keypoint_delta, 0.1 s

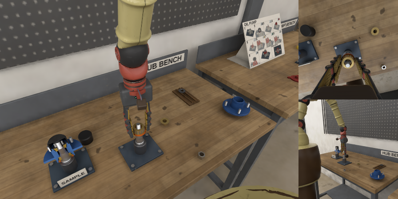R -47 458 427, 0 100 -1, 95 0 31, 47. Base. Camera 595, -1 62 79, 100 2 0

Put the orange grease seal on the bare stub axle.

R500522500510501504489501497 B500500500
